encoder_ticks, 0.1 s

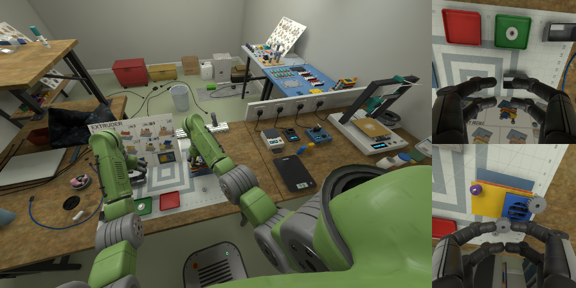R joints -15 9 65 25 127 140 -137, 523 -71 111, -18 -3 -98, 16 -99 0, 19, tips 19 -18 130, 18 17 130, -18 8 127, -18 -7 128. L joints 6 2 52 60 116 152 19, 538 249 137, 0 0 -100, 2 100 0, 22, tips 18 19 131, 18 -19 130, -18 -19 130, -18 18 130. Torso joints 846. Base. Camera 108 -21 787, 60 -19 -78, -29 -96 0
1873,2146,2782,2334,3497,3639,485,19,19,-18,130,18,17,130,-18,8,127,-18,-7,128,2121,2076,2643,2729,3372,3779,2266,22,18,19,131,18,-19,130,-18,-19,130,-18,18,130,846,0,0,2048

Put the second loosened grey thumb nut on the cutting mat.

1872,2152,2791,2319,3489,3643,456,4,19,-13,127,19,8,126,-18,8,127,-18,-7,128,2121,2076,2643,2729,3372,3778,2266,22,18,19,130,18,-19,130,-18,-19,130,-18,19,130,846,0,0,2048
